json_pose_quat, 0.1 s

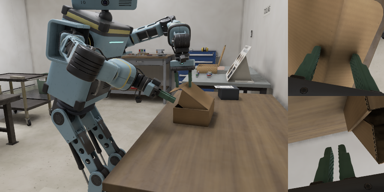R 490 -179 130, 88 10 -46, -11 99 1, 10. L 510 -11 165, 7 0 -100, -100 4 -7, 52. Base. Camera 686 -1149 378, -31 92 -23, 95 32 -1
{"right": {"position": [0.490, -0.179, 0.130], "rotation": [0.518, -0.043, 0.854, 0.034], "gripper": 0.010}, "left": {"position": [0.510, -0.011, 0.165], "rotation": [0.025, -0.693, 0.720, -0.025], "gripper": 0.052}, "base": [0.000, 0.000, 0.000]}

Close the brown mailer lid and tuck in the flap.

{"right": {"position": [0.504, -0.182, 0.136], "rotation": [0.463, -0.076, 0.882, 0.054]}, "left": {"position": [0.511, -0.011, 0.164], "rotation": [0.025, -0.693, 0.720, -0.026], "gripper": 0.051}}
